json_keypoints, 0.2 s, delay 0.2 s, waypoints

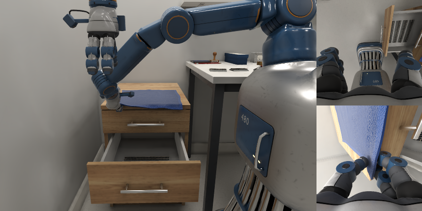R 599 -404 306, -3 -82 -57, 1 57 -82, 4, tips 0 -13 116, 16 17 118, -15 12 121. L 543 -6 520, 0 0 -100, 0 -100 0, 115, tips 0 72 116, 15 -71 117, -15 -71 117. Camera 436 484 563, -3 -96 -29, -100 3 0
{"right": {"points": [603.5, -306.0, 374.7, 599.3, -411.3, 316.1, 599.6, -397.3, 296.0], "thumb": [0.0, -12.7, 116.5], "index": [15.5, 16.9, 118.3], "middle": [-14.7, 11.9, 121.1]}, "left": {"points": [543.1, -5.5, 640.2, 543.0, -72.8, 520.2, 543.1, 61.8, 520.2], "thumb": [0.0, 72.0, 115.6], "index": [15.2, -70.7, 117.3], "middle": [-15.2, -70.7, 117.3]}}

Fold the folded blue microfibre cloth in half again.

{"right": {"points": [603.2, -306.2, 374.2, 599.1, -410.2, 313.7, 599.4, -398.8, 297.3], "thumb": [0.0, -6.7, 115.5], "index": [15.5, 8.9, 119.3], "middle": [-14.7, 5.9, 118.1]}, "left": {"points": [543.1, -5.6, 640.2, 543.0, -72.9, 520.2, 543.1, 61.7, 520.2]}}
